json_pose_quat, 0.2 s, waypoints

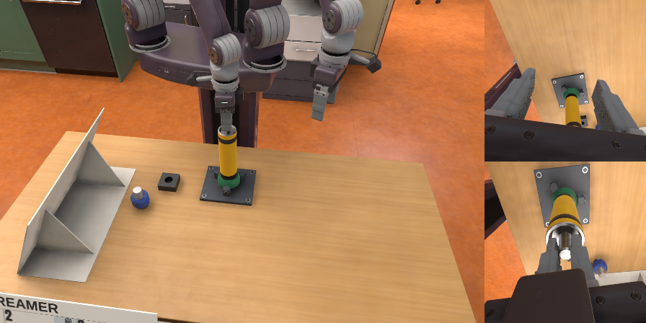R 263 136 271, 0 0 -100, 97 26 0, 17. L 246 389 376, 0 0 -100, 97 -23 0, 74. Base. Camera 978 395 893, -67 -20 -71, -29 96 1
{"right": {"position": [0.263, 0.136, 0.271], "rotation": [0.000, 0.610, 0.793, 0.000], "gripper": 0.017}, "left": {"position": [0.246, 0.389, 0.376], "rotation": [0.002, -0.785, -0.620, -0.002], "gripper": 0.074}, "base": [0.000, 0.000, 0.000]}

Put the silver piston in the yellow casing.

{"right": {"position": [0.262, 0.137, 0.266], "rotation": [0.000, 0.609, 0.793, 0.002], "gripper": 0.000}, "left": {"position": [0.247, 0.388, 0.377], "rotation": [-0.002, -0.785, -0.619, 0.003]}, "base": [0.001, 0.000, 0.000]}
